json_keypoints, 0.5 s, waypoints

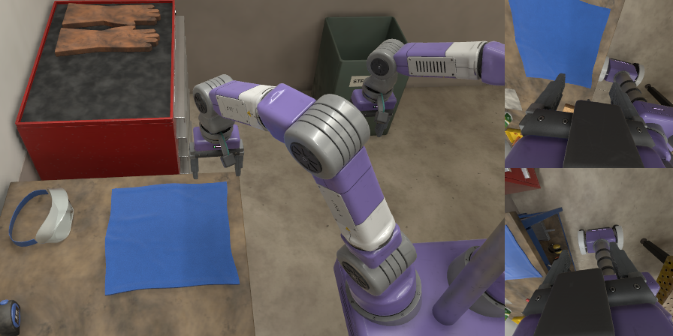R 418 86 1135, 1 1 -100, 5 -100 -1, 76. L 302 462 1146, 1 1 -100, 4 -100 -1, 86. Camera -391 485 1974, 64 -10 -76, -10 -99 5
{"right": {"points": [417.7, 84.5, 1255.1, 416.1, 134.1, 1135.8, 420.8, 38.5, 1134.4]}, "left": {"points": [300.8, 461.1, 1266.1, 304.1, 409.3, 1145.7, 299.7, 515.0, 1146.6]}}

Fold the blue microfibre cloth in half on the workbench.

{"right": {"points": [332.9, 173.5, 1221.1, 328.4, 212.1, 1104.9, 356.1, 170.3, 1100.8]}, "left": {"points": [247.7, 526.1, 1228.6, 271.5, 520.9, 1108.5, 246.4, 564.0, 1112.1]}}
